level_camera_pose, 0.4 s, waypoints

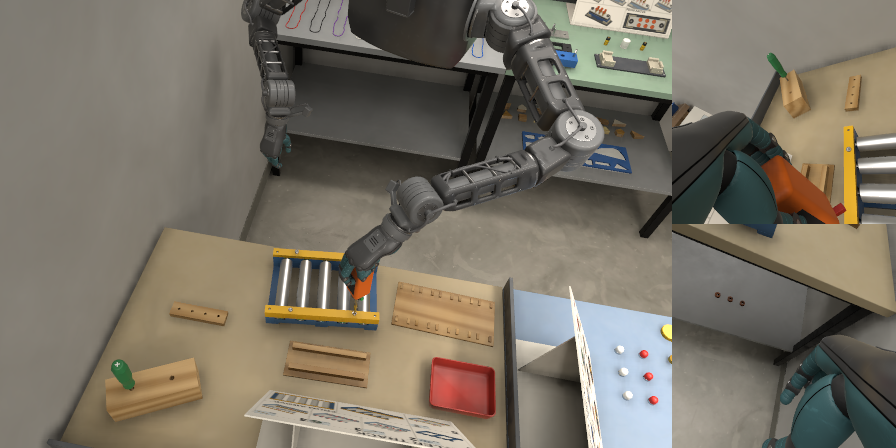R -91 1127 1165, 21 90 37, -45 43 -78, 23, tips 15 20 124, 15 73 126, 6 43 74, -10 40 66. L 109 957 643, 0 100 0, 86 0 50, 36, tips 16 -20 124, 24 -71 125, 7 -71 125, -10 -43 56. Base. Camera 1211, 5 78 63, 100 -6 0
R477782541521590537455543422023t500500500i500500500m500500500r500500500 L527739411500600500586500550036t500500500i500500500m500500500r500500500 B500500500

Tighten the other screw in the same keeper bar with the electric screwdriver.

R477782542521590537455543422023 L528741411500600500586500550021t503462486i498519495m499519493
